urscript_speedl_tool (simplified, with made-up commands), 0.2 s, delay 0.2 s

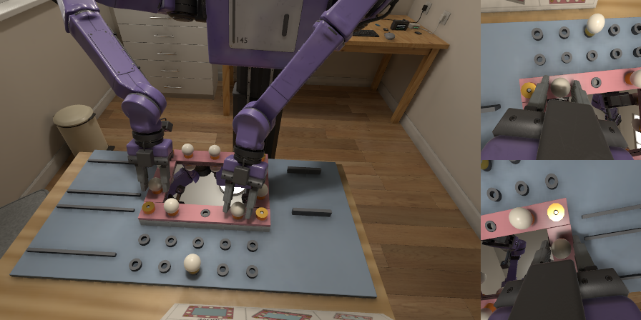R -206 511 424, -1 96 -29, -100 0 5, 45. L 7 509 353, -15 86 -48, -95 0 31, 45. Base. Camera 1398, 2 70 72, 100 -3 0

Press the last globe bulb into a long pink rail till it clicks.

right: speedl(in_tool([0.083, -0.035, -0.103, 0.02, 0.04, 0.01]), a=5)
right: rq_move(133)
left: speedl(in_tool([0.055, -0.019, -0.105, 0.01, -0.07, 0.01]), a=5)
left: rq_move(134)
set_base([0.000, 0.000, 0.00])
